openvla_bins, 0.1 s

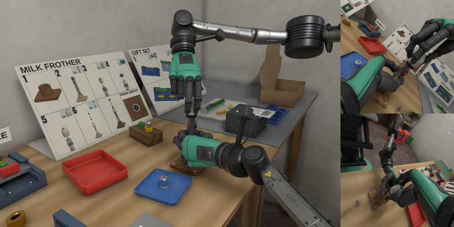R 54 -18 665, 2 94 34, 6 34 -94, 21, tips 17 29 124, 23 66 125, 2 64 125, -10 43 56, -22 42 51. L 57 58 698, -6 -16 98, 100 -3 5, 12, tips 22 -35 123, 22 -61 125, 9 -63 125, -10 -43 55, -22 -42 51. Base. Camera 383, -2 -94 -34

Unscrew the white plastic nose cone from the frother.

128 128 128 128 128 128 18 127 125 130 128 129 128 128 129 129 128 128 128 128 128 128 128 128 128 128 128 128 40 127 131 128 128 125 128 128 126 128 128 129 130 128 128 129 128 128 128
